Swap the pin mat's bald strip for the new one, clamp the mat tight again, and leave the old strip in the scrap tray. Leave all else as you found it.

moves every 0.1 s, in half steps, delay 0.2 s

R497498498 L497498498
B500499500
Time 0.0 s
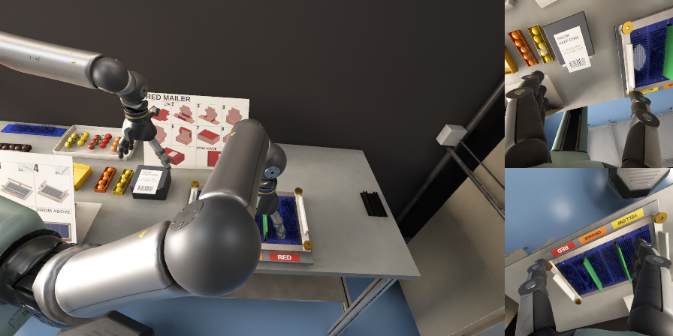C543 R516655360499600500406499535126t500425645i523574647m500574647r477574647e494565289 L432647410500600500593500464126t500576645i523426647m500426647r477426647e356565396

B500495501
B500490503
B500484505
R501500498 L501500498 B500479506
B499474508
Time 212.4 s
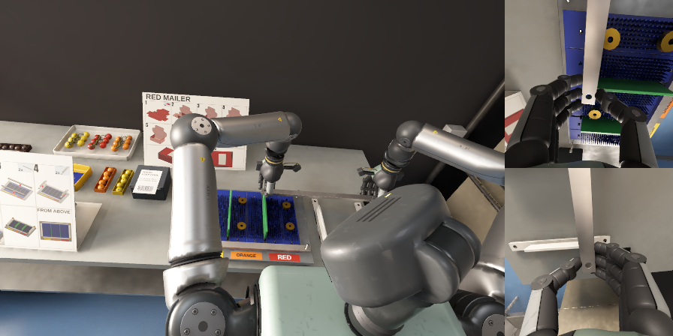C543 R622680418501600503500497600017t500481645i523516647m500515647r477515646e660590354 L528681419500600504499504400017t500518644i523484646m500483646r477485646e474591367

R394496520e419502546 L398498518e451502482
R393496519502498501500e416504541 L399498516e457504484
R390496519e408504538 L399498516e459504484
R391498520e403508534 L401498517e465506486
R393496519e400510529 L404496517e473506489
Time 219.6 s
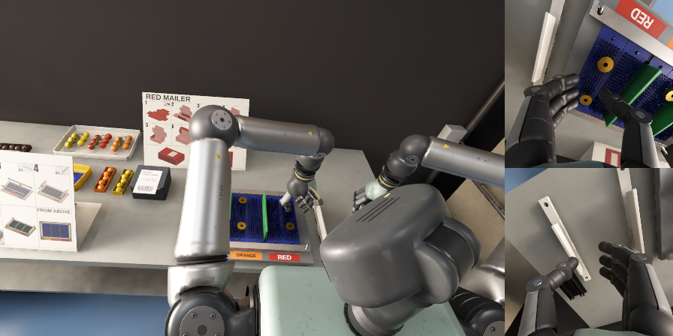C543 R615678396495600502404495527032t500475645i523523647m500524646r477524647e668585342 L557678398504600502406504465031t500525645i523477646m500476646r477476646e489583366

R531528479498478499500 L583506470500532500500
R517540488498488499500 L560524478500524500500
R504544495 L537542485501516498500
R498536499501498498500e506528512 L514544491500508497500
R497522498e506526509 L501536496
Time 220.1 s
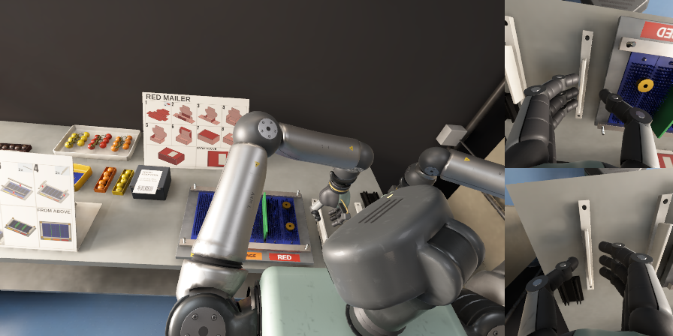C543 R626684389494600500400494500032t500475645i523523647m500524646r477524647e676590335 L580681390504600500400504496031t500525645i523476646m500476646r477476646e509585364

R498510496 L497520498
hold
hold
hold
R497508498500502500500t500501500i500498500m500499500r500498500 L500508500t500499500i500501500m500501500r500501500
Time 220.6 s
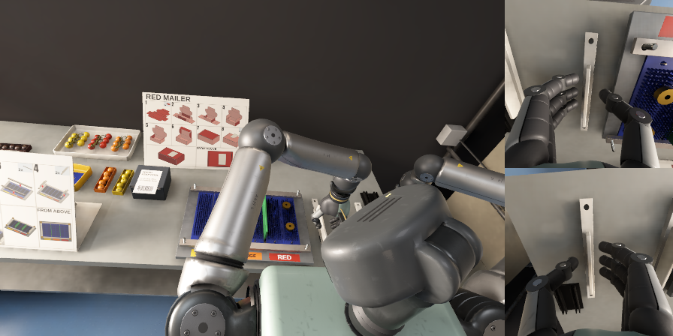C543 R627690389495600500400495499032t500475645i523523647m500524646r477524647e678594337 L582689389505600500400505499031t500525645i523476646m500476646r477476646e512589366

R496520499500504500500t500504500i500495500m500496500r500495500 L502522501t500496500i500504500m500505500r500505500
R496530499500504500500r500495500e500524513 L502534501
R496534499t500504500m500496500r500496500e505536514 L500538503t500496500i500504500r500505500
R497530498500502500500i500498499m500499500e501526511 L499532502t500498500i500501500m500501500r500501500
R500522497t500508497i500495498m500496499r500496498 L500522497t500493498i500504499m500504499r500504499
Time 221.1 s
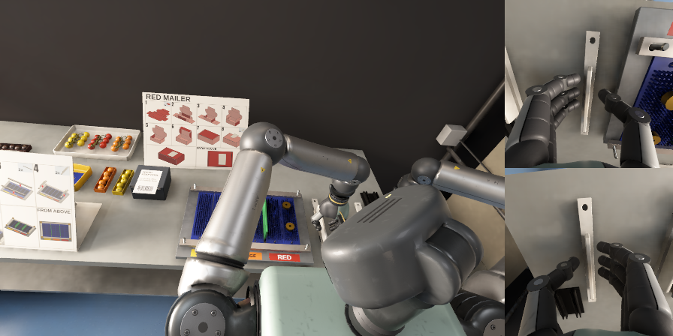C543 R626694389495600500400495501027t500477645i523520647m500521646r477520647e678597338 L583693390505600499400505499026t500523645i523479646m500480646r477479647e513592367

R498510496t500502500i500499500m500498500r500499500 L500510497t500499500i500501500m500501500r500501500
Rt500505498i500497499m500497499r500497499 Lt500495498i500503499m500503499r500503499
R498498499t500498502i500502501m500501501r500501501 L497500498t500501501i500500501m500499500r500499500
Rm500500501 Lt500497500i500501500m500501500r500502500
Rt500498502i500500501r500500501 Lt500502502i500499501m500500501r500500501
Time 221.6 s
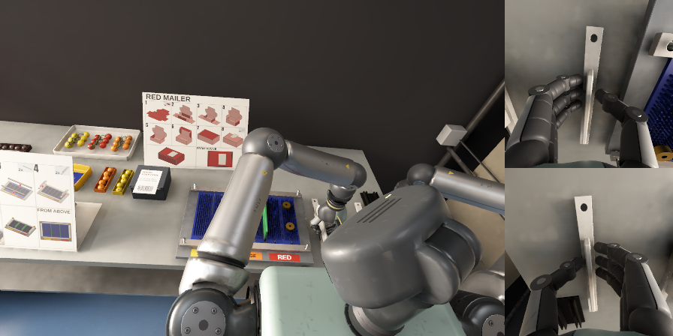C543 R626700389495600500400495502018t500482644i523517646m500518646r477517646e678601339 L583699390505600500400505499018t500518644i523482646m500483646r477483646e514596368

Rt500503500i500496500m500496500r500496500 Lt500498501i500503500m500503501r500503501
Rt500505500i500495500m500495500r500495500 Lt500497500i500504500m500504500r500504500
Rt500506500i500495500m500495500r500495500 Lt500495500i500505500m500505500r500505500
Rt500505500i500495500m500495500r500495500 Lt500495500i500505500m500505500r500505500
Rt500505500i500495500m500495500r500495500 Lt500496500i500505500m500505500r500505500
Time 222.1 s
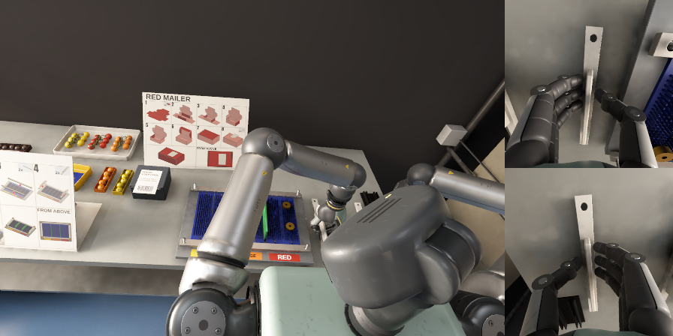C543 R626700389495600500400495502015t500483645i523515647m500515647r477514647e678601339 L583699390505600500400505499015t500517645i523484646m500485647r477485647e514596368

Rt500505500i500495500m500495500r500495500 Lt500496500i500505500m500505500r500505500
Rt500501500i500498500m500495500r500499500 Lt500501500i500505500m500505500r500501500
Rt500502499m500499499r500498499 Li500505500m500500499
Rt500514493i500493496m500493496r500492496 Lt500491496i500504498m500504498r500505498
Rt500527485i500486493m500487493r500486493 Lt500477489i500509495m500510495r500512495
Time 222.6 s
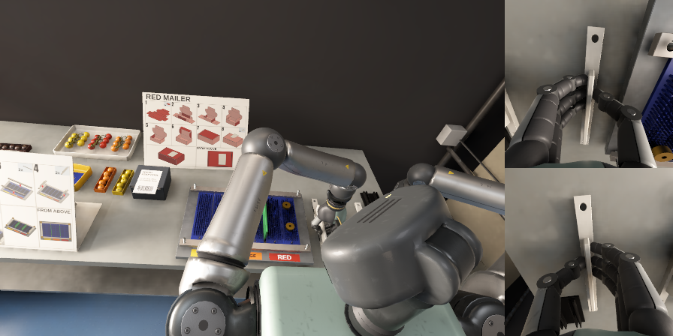C543 R626700389495600500400495502005t500487646i523510647m500510647r477510647e678601339 L583699390505600500400505499006t500513645i523490647m500490647r477490647e514596368

Rt500534478i500482491m500482491r500481491 Lt500467480i500515492m500516492r500518491
R497496498t500532479 L498494499t500468480i500516492m500518492r500519491
R497488498 L498478499
R498476496 L498458499i500517492e500472490
R498460496 L498430496
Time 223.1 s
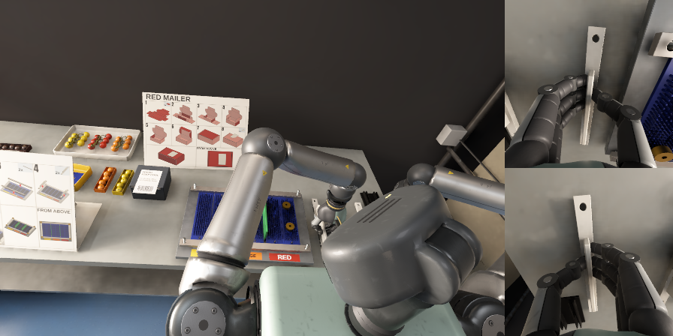C543 R626700389495600500400495502002t500490644i523509646m500509646r477509646e678601339 L583699390505600500400505499002t500511644i523492646m500491646r477491647e514596368

R497448498 L496412495
R497438498 L487416497
R498430499 L473432499
R494434498 L446458499
R487442497 L418482498e430478499
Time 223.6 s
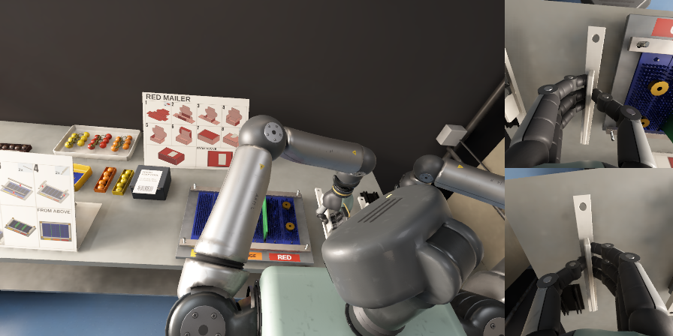C543 R626691389495600500400495502002t500490644i523509646m500509646r477509646e678597337 L583683390505600500400505499002t500511644i523492646m500491646r477491647e511585364

R473458499 L401494497
R460472500e478474516 L394496497
R447486497e471476525 L392498496
R437494497e466482534 L394500497500500503500
R428498498e464486538 L394500497
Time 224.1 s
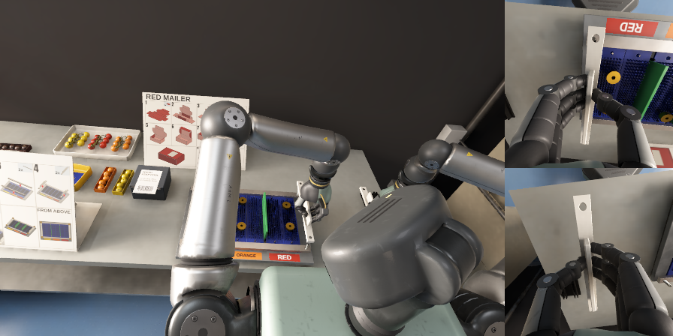C543 R621676389495600500400495502002t500490644i523509646m500509646r477509646e675590337 L561675390506600500400506499002t500511644i523492646m500491646r477491647e489579363

R428500498e458486538 L394498497
R426498498502498501500e455486539 L392498496
R426496498e452486539 L391498497
R427496497e449488537 L394498497
R428498498 L392498496
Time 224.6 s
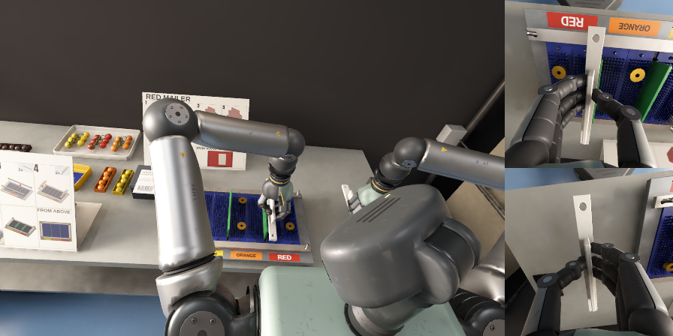C543 R604675389495600500400495502002t500490644i523509646m500509646r477509646e665586347 L534675390505600500400505499002t500511644i523492646m500491646r477491647e464578357

R426498498500498500500 L392498496
R428498498 L394498497e436506456
R427498497502498501500 L392498496
R428498498 L395498495
R431500498 L394498497
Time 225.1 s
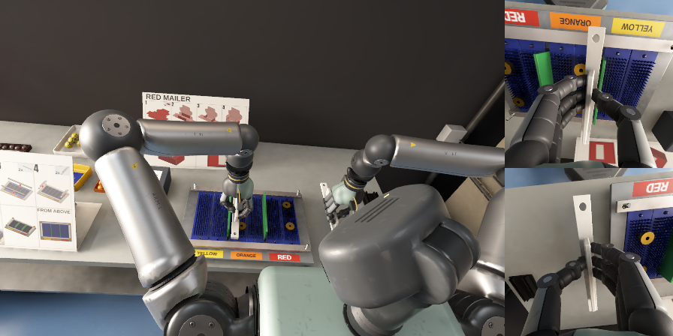C543 R582675389495600499400495500002t500490644i523509646m500509646r477509646e650583356 L502675390505600500400505499002t500511644i523492646m500491646r477491647e442580345

R437504500e445498523 L396498498t500470481i500517491m500518491r500519490e454514455
R453512499e455502519 L402502496e464512462
R471520498e472510517 L418506495500500503500
R487524497e485514513 L447516497
R500520497 L478522499
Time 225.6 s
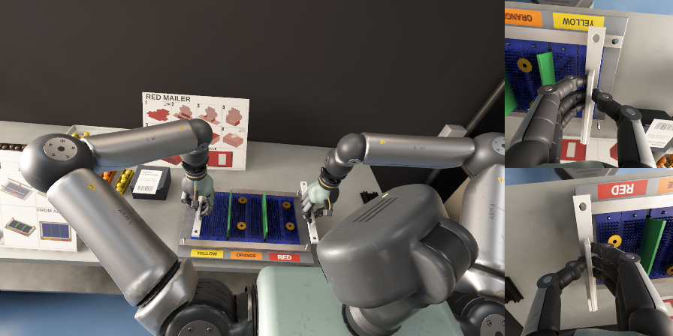C543 R565676389494600500400494500002t500490644i523509646m500509646r477509646e636582363 L475676390505600500400505499002t500511644i523492646m500491646r477491647e427584332

R506510499 L496512499
hold
L502498497
hold
Rt500530481r500481491
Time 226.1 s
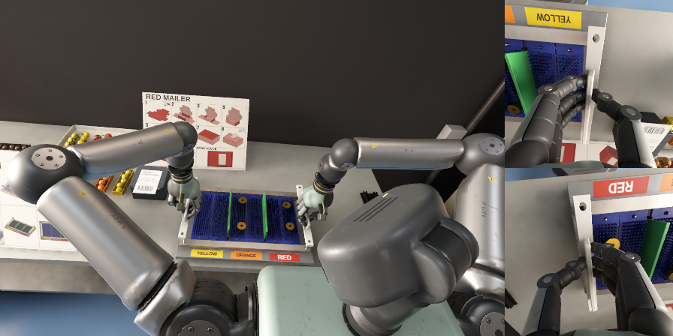C543 R562681389494600500400494500002t500490644i523509646m500509646r477509646e634584365 L465680390504600500400504499002t500511644i523492646m500492646r477491646e424587329

hold
L504496498
R504498498 L507496498
hold
R504498498
hold
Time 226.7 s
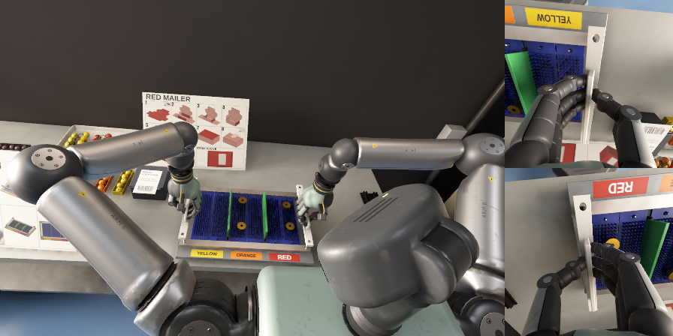C543 R562681389494600500400494500002t500490644i523509646m500509646r477509646e634584365 L465680389504600500400504499002t500511644i523492646m500492646r477491646e424587329

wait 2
R502500497500500503500 L503498500
L503498500500498497500
R503500500500498503500 L503498500501498496500
R503500500499498504500 L501500498
R503500500501500506500 L501500498501500498500
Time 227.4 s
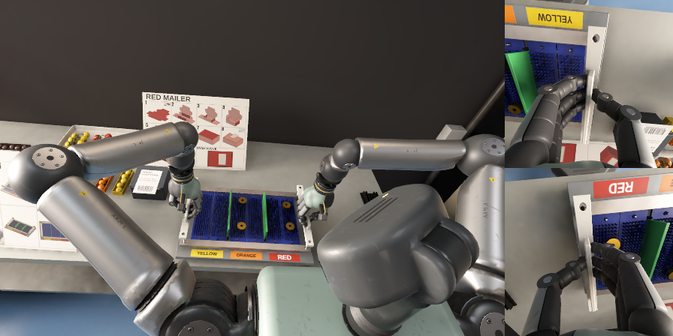C543 R562681389493600500400493500002t500490644i523509646m500509646r477509646e635585365 L466680390505600500400505499002t500511644i523492646m500492646r477491646e424587330

L502500497501500496500
R504500498500500503500
R501502498500500503500 L501500498501500498500e495514504
R501504498500500503500 L501504498501500498500e494520505
R503506500 L501508498e496514505
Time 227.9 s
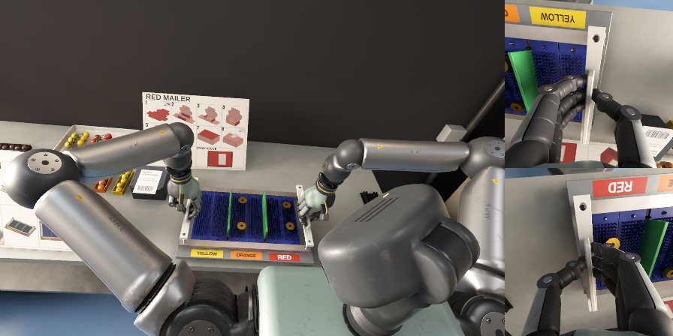C543 R562682389489599500401489499002t500490644i523509646m500509646r477509646e638586365 L466680390508600500400508498002t500511644i523492646m500492646r477491646e422589328

R503508500 L501508498e500510507
R502508497 L502506497
R502510497 L502506497
R502510497 L501508498
R501508498 L501510498
